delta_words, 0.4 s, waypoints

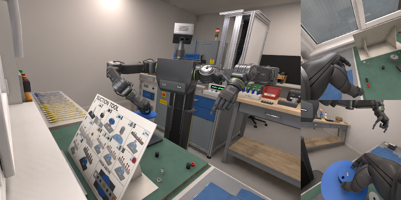R -6 297 824, 22 89 40, 92 -5 -40, 27, tips 14 12 105, 12 66 105, 5 38 53, -9 36 47, -18 35 43. L 283 191 613, -29 94 18, 54 0 84, 45, tips 13 0 104, 13 -79 106, 5 -37 62, -8 -34 55, -18 -33 50. Base. Camera 1273, 2 27 96, 100 -8 0

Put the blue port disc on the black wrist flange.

R down 26 cw 7 close 15t501531491i505470491m500500500r500500500l500500500 Li500500500m500500500r500500500l501500499 B500500500
